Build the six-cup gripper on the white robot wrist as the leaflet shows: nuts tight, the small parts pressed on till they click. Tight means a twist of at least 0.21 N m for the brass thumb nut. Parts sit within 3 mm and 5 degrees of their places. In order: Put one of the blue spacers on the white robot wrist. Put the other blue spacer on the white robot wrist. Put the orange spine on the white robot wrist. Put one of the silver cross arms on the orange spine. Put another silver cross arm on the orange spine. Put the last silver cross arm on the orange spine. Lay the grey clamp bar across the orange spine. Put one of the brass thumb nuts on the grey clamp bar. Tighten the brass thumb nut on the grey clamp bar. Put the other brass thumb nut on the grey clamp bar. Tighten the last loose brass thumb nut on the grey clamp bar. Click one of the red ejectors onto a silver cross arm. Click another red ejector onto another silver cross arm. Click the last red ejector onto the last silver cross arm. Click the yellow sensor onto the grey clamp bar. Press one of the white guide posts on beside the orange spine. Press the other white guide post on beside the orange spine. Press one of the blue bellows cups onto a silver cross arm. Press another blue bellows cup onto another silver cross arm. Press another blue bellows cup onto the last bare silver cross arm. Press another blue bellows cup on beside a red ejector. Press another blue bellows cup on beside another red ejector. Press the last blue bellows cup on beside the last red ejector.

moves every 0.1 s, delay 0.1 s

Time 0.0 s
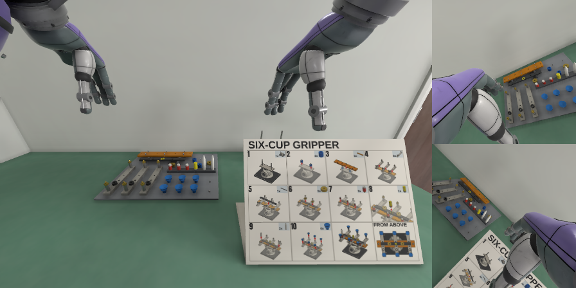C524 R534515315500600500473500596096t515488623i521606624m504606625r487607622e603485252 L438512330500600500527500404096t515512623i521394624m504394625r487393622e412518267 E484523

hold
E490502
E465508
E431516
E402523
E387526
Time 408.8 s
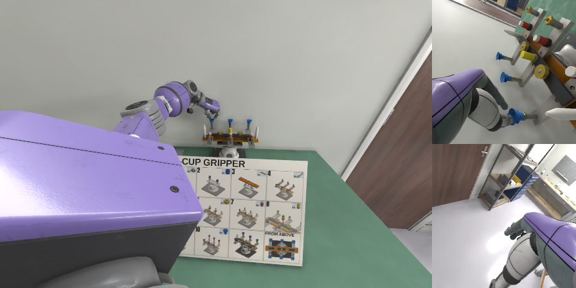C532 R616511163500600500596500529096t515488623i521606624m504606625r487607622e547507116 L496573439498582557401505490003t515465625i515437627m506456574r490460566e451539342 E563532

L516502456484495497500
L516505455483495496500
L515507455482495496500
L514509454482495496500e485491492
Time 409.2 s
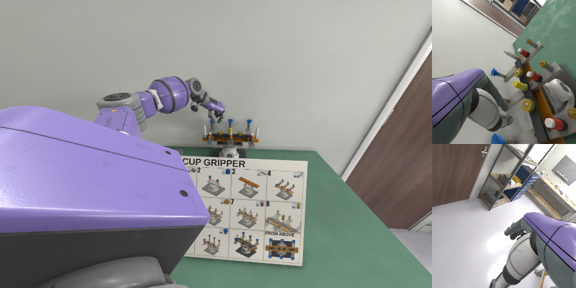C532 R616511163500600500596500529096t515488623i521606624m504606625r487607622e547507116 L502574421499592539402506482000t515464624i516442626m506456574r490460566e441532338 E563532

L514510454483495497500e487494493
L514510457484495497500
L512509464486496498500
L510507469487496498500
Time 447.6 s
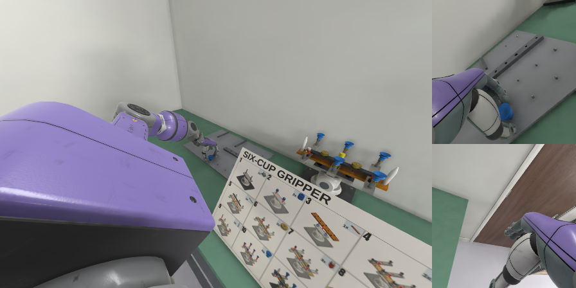C532 R616511163500600500596500529096t515488623i521606624m504606625r487607622e547507116 L493622412502600501417503444036t515479624i524428626m506428626r490460566e444541340 E563532

Lt500496500i500506500m500506500
Lt500496500i500506500m500506500
Lt500496500i500506500m500506500
Lt500496500i500506500m500506500
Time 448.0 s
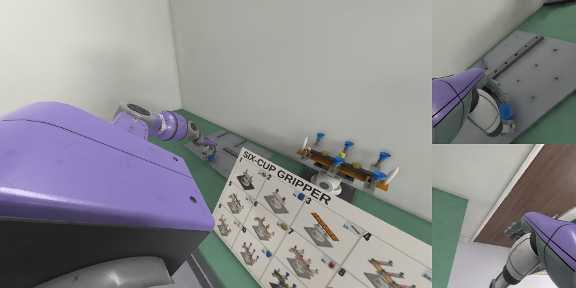C532 R616511163500600500596500529096t515488623i521606624m504606625r487607622e547507116 L493622412502600501417503444024t515474624i524435626m506435626r490460566e444541340 E563532

Lt499500500i500506500m500501500
L500497500t500493498i499503498m500503498
L500493500t501486496i499505498m500506497r500500497
L500487500t502480494i498508497m499509496
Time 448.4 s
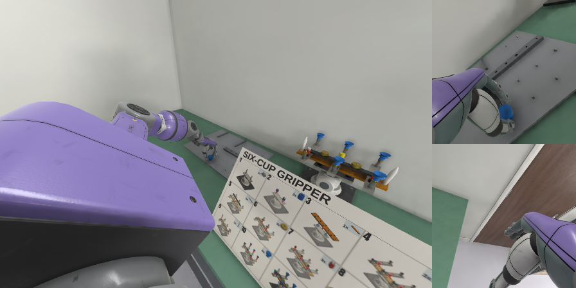C532 R616511163500600500596500529096t515488623i521606624m504606625r487607622e547507116 L493621412502600501417503444020t515473624i524438625m506437625r490460566e444541340 E563532

L500483500r500500497
L500482501i498510497m499510496r500500497
L500484501m500510496
L500489500r500500497
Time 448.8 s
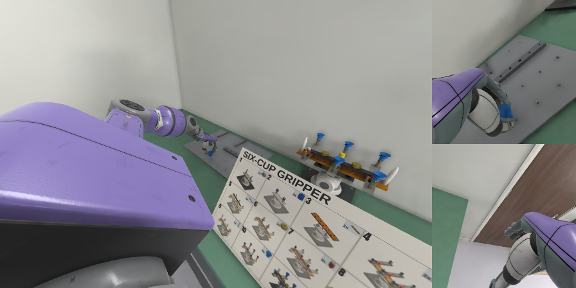C532 R616511163500600500596500529096t515488623i521606624m504606625r487607622e548507116 L493614412502600502417503444018t515471624i523438625m505438625r490460561e442538339 E563532

L500495500
Lr500499497
hold
L500500500
L506497498r500499498
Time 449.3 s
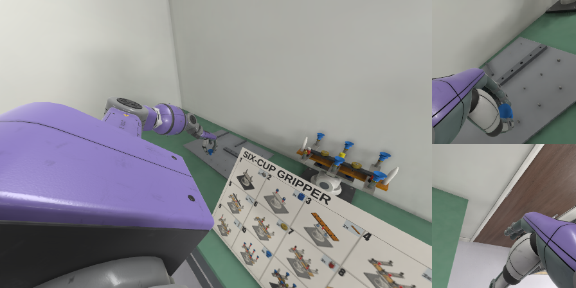C532 R616511163500600500596500529096t515488623i521606624m504606625r487607622e547507116 L493612412502600502417503444018t515471624i523438625m506438625r490459558e441537339 E563532

L515493494
L528487489500499501500
L538482484499499501500
L546479481499499500500
